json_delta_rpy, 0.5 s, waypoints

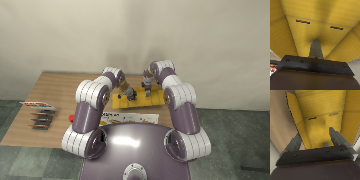R 501 -83 62, -6 -1 -100, -99 -12 6, 94. L 444 14 19, 4 -34 -94, 99 11 1, 0. Base. Camera 7 2 915, 51 1 -86, 3 -100 0

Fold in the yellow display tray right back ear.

{"right": {"position": {"x": 26.0, "y": -48.6, "z": -8.4}, "rotation": {"roll": -0.1, "pitch": -0.1, "yaw": -0.1}}, "left": {"position": {"x": -2.0, "y": -0.3, "z": -10.7}, "rotation": {"roll": 0.1, "pitch": 0.4, "yaw": 0.0}}, "base": {"forward": 0.2, "left": 0.0, "turn_left": 0.0}}
